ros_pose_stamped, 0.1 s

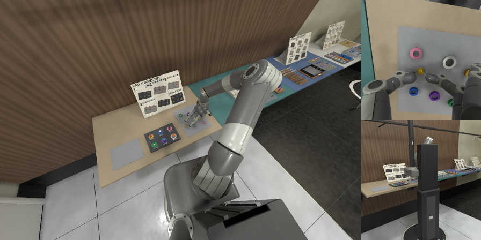R 552 -195 35, 0 2 -100, -27 96 2, 20, tips 0 -23 158, 30 121 161, 0 20 160, -30 125 157. Base. Camera 9 136 871, 55 -16 -82, -28 -96 0
pose: {position: {x: 0.5520, y: -0.1946, z: 0.0347}, orientation: {x: 0.136, y: -0.991, z: -0.009, w: 0.001}}
gripper: {position: 0.0196}
thumb: {thumb_x: 0.0000, thumb_y: -0.0226, thumb_z: 0.1575}
index: {index_x: 0.0303, index_y: 0.1206, index_z: 0.1606}
middle: {middle_x: 0.0000, middle_y: 0.0203, middle_z: 0.1599}
ring: {ring_x: -0.0303, ring_y: 0.1251, ring_z: 0.1566}
base: {forward: 0.0000, left: 0.0000, turn_left: 0.000}

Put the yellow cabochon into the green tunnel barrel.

pose: {position: {x: 0.5525, y: -0.1940, z: 0.0329}, orientation: {x: 0.137, y: -0.991, z: -0.007, w: 0.000}}
gripper: {position: 0.0197}
thumb: {thumb_x: 0.0000, thumb_y: -0.0229, thumb_z: 0.1575}
index: {index_x: 0.0303, index_y: 0.1245, index_z: 0.1568}
middle: {middle_x: 0.0000, middle_y: 0.0203, middle_z: 0.1602}
ring: {ring_x: -0.0303, ring_y: 0.1250, ring_z: 0.1567}
